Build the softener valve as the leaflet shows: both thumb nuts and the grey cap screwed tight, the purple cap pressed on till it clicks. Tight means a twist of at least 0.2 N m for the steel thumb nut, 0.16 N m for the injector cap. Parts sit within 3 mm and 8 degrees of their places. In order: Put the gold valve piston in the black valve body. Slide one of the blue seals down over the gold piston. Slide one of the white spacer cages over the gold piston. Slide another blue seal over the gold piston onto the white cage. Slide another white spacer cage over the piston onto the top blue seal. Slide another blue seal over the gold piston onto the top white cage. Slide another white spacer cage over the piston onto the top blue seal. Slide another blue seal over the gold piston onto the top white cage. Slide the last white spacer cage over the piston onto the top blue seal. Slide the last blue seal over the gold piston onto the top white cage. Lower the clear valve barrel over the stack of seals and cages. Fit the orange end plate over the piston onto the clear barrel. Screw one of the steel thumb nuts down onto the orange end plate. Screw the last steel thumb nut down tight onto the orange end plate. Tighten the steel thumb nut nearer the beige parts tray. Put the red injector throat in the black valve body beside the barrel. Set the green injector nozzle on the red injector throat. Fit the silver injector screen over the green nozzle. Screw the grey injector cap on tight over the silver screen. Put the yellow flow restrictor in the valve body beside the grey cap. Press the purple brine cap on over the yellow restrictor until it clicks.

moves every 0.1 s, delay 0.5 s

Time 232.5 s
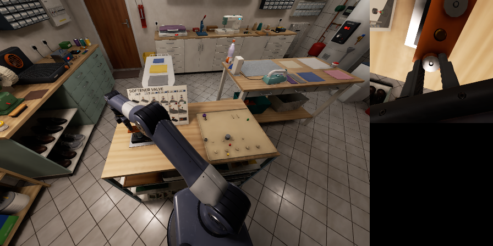C549 R409657375499600499554500416025e471578321 E492549

R501499500501510500500
hold
hold
R501499500501500500515
R501499500501500500509
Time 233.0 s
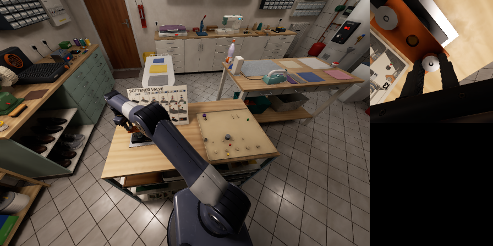C549 R409657376500600500460499408025e471579321 E492549

hold
hold
R502499499500492500500
R502499499500471500500
R501499499500452500500
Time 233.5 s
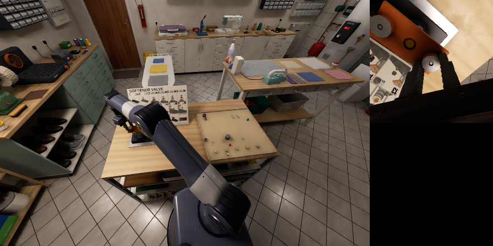C549 R409657376499600500457500410035e471579321 E492549

R501499499500444500500
R501499499500443500500
R501499500499443500500
R501499500499443500500
R502499499500444501500
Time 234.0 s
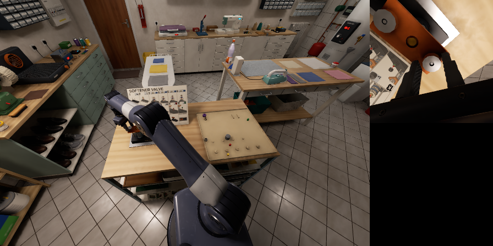C549 R409657376500600500486500401034e471578321 E492549

R502498499500444501500
R501498499500442500500
R501499499500443500500
R501499499500443500500
R501499499500444500500
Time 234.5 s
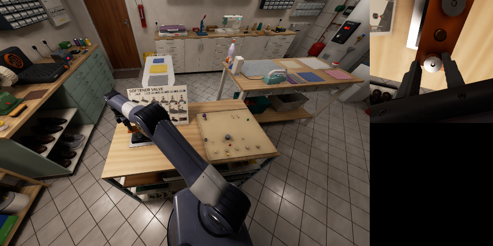C549 R409658376500600500581500441034e471578321 E492549

R501499499500444500500
R501499499500443500500
R501499499500443500500
R501499499500442500500
R501499499500442500500
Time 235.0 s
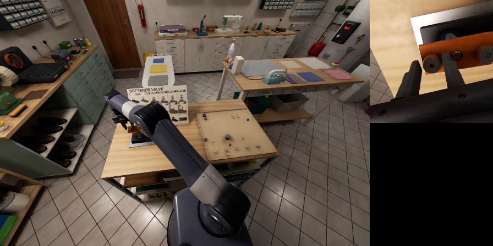C549 R409657376499600500590500544034e471578321 E492549

R502499499500443500500
R502499499500443500500
R501499499500443500500
R501499499500443500500
R501499499500443500500
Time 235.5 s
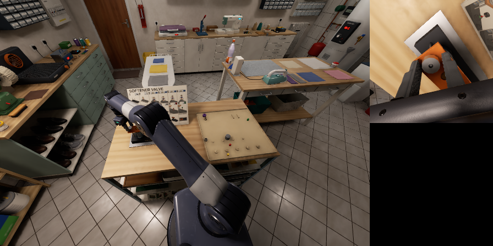C549 R409657376499600500502500600034e471579321 E492549

R501499500500444500500
R501499500500450501500
R501499499500472501500
R501498499500491500500
hold
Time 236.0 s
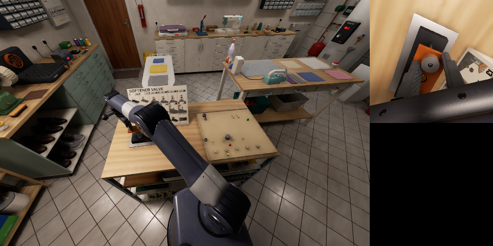C549 R409657376500600500412500548034e471578321 E492549

hold
R502499499500500500481
hold
hold
hold
